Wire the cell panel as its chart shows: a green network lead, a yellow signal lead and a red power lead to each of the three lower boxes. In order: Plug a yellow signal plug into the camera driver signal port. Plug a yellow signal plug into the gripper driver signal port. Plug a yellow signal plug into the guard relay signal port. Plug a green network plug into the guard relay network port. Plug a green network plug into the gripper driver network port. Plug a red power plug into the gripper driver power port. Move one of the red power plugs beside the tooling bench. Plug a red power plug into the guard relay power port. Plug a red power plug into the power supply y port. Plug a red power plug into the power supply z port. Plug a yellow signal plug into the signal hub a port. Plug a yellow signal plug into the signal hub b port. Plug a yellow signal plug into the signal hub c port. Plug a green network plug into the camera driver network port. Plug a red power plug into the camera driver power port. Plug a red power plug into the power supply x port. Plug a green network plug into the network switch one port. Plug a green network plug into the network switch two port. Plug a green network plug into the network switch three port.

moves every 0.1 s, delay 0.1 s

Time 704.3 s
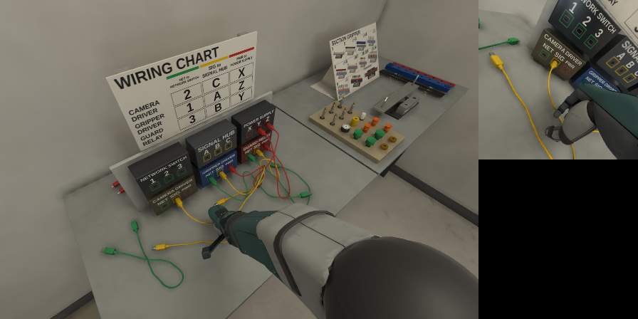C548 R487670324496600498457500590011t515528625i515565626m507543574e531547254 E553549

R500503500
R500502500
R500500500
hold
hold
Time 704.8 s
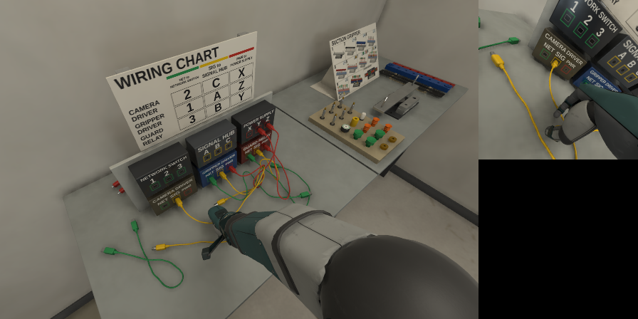C548 R487670324496600498457500590011t515528625i515565626m507543574e531547255 E553549

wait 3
R500498500t499499500i499502500
R500497500t499497500i499503500
R500495500t499496500i500503500
R500494499t500498500
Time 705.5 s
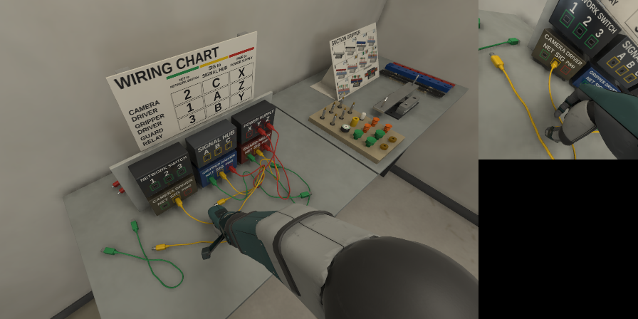C548 R487670324496600498457500590014t515526625i515567626m507543574e531547254 E553549

R501493499
R503492499501498499500
R505492500501497498500
R506493499501496497500
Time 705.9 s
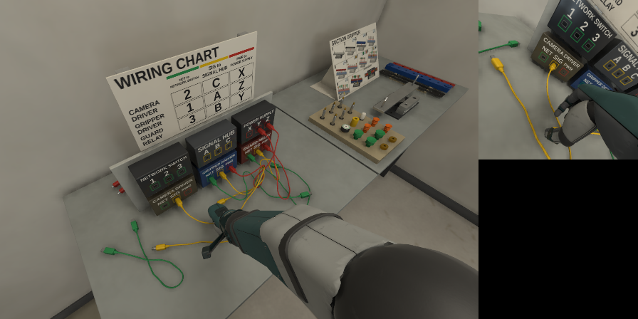C548 R487666323497600499455499589016t515525625i515568626m507543574e532545253 E553549

R506495499501496497500
R505497500502497497500
R504497500501497498500
R503498500501498498500
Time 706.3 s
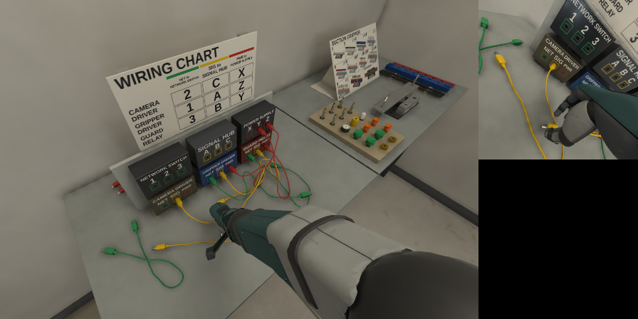C548 R490665323501600501451500587016t515525625i515568626m507543574e533544251 E553549

hold
hold
hold
R500500500501498499500
R500500500502496498500
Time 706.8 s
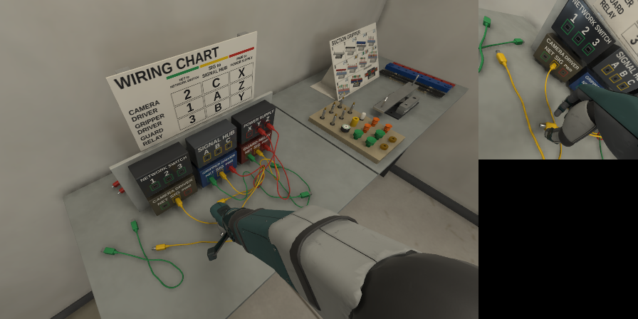C548 R490664323502600501450500586016t515525625i515568626m507543574e534544250 E553549

R500500500504493496500
R501501500505491495500
R501501500506489494500
R501502500507488493500
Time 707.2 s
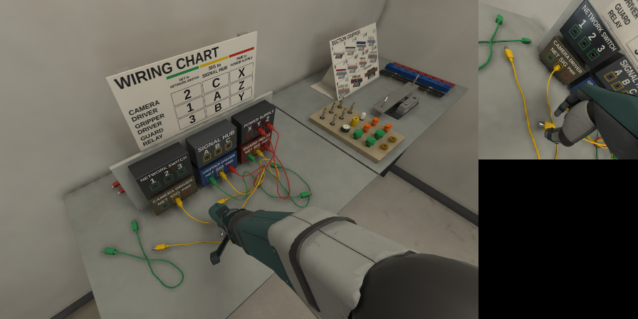C548 R491665324507599508441498580016t515525625i515568626m507543574e534544250 E553549

R500502500508487493500
R500502499508487492500
R500502500507487492500
R500502500507488492500
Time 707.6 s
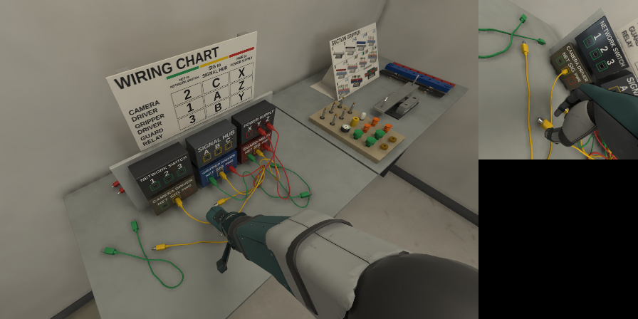C548 R491665324515597521426497567016t515525625i515568626m507543574e533544250 E553549

R500502500507489493500
R500502499506490494500
R500502499505492495500
R500501500504495497500
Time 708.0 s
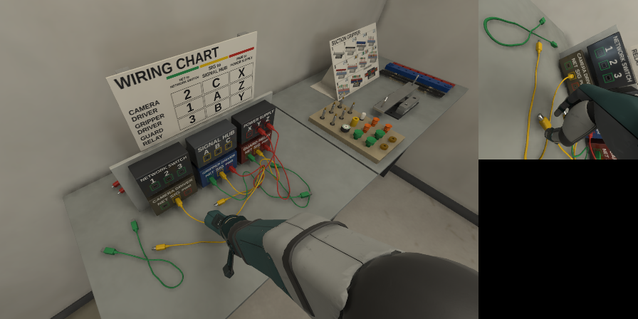C548 R491666325520592533416499555016t515525625i515568626m507543574e532544251 E553549

hold
hold
R500501500500500500500
R501502501501499499500
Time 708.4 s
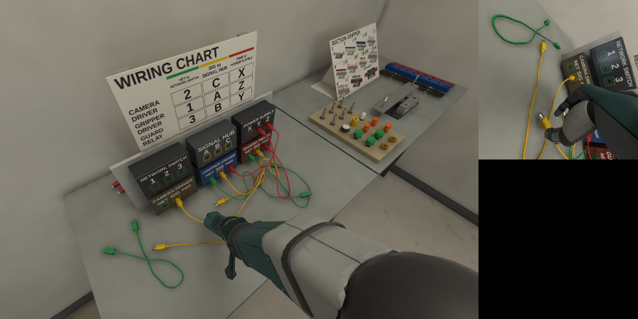C548 R492666325521591536415499552016t515525625i515568626m507543574e532544251 E553549

R502504501502498499500
R502505501502498499500
R502505502502498499500
R502504502502498499500
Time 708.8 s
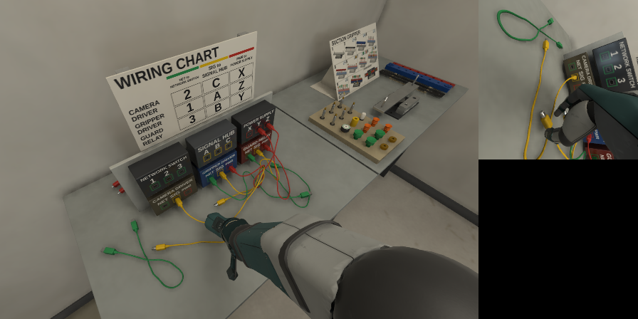C548 R492668326521590538413499550016t515525625i515568626m507543574e532545252 E553549

R502505501
R502505500501499499500
R501504500
R501503500
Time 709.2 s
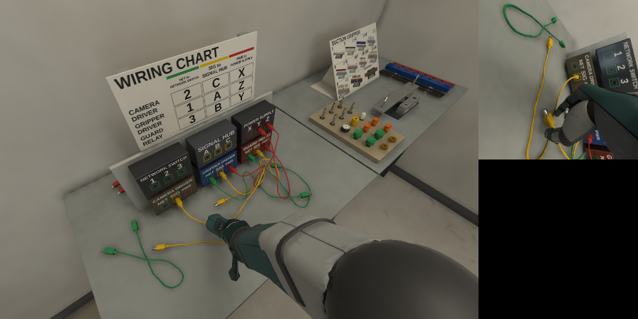C548 R493670326522589541413500548016t515525625i515568626m507543574e531546254 E553549

hold
R500501500
R500501500
R500501500
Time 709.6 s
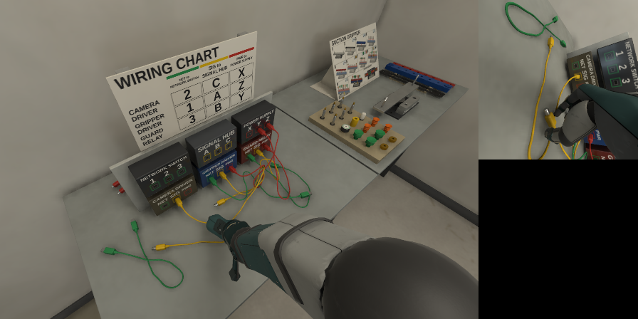C548 R493671326522589541413500548016t515525625i515568626m507543574e531547254 E553549

R500501500
R500502500
R500502500
R500502500
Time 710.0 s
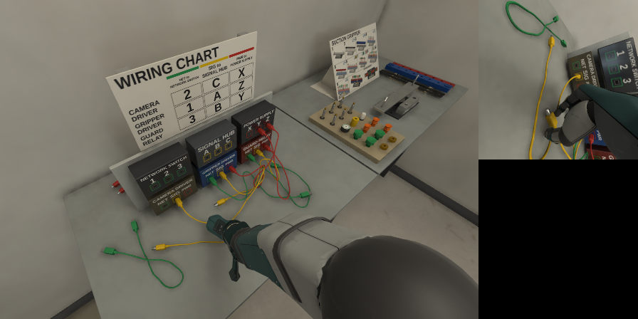C548 R493671326522589541413500548016t515525625i515568626m507543574e530547255 E553549

R500502500
R500502500
R500502500
R500500500
Rt501500500
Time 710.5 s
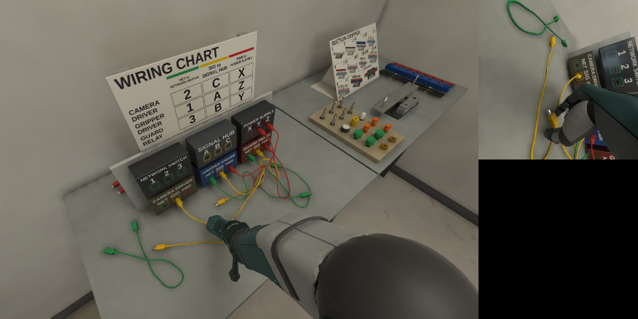C548 R493672326522589541413500548016t515525625i515568626m507543574e530547256 E553549

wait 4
R500500500498502501500
R500499500496504502500t501506500i500494500
Rt500506500
Ri500494500
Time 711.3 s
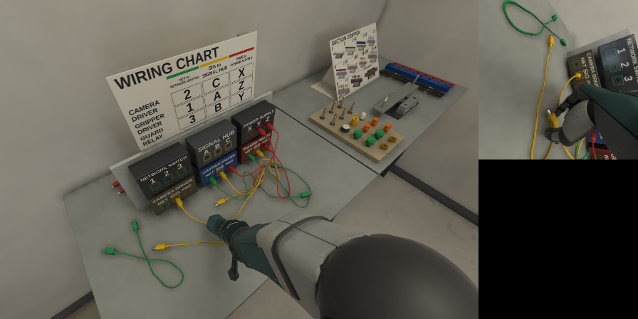C548 R493672326522590538414500551014t515526625i515567626m507543574e530547255 E553549

Rt500505500i501494500
Rt500504500i501494500
Rt500505500i501493500
Rt500503499i500495499
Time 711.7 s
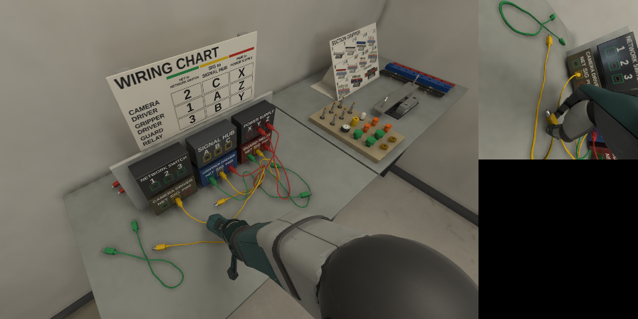C548 R493672326522590537414500552005t515532625i516561626m507543574e530547255 E553549

Rt501507498i501492497m500500497
Rt501508497
Rt501511497i502490497m500500497
Rt500509498i501492498m500500497
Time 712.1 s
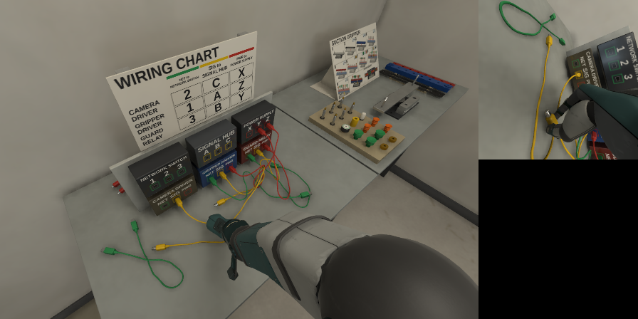C548 R493672326522590537414500552004t515532625i516559626m507544572e530547255 E553549

R500500500499501501500t500507498m500500497
R500500500498503501500m500500497
R500500501496505502500t501507498m500500497
R500500501495507503500i501493498
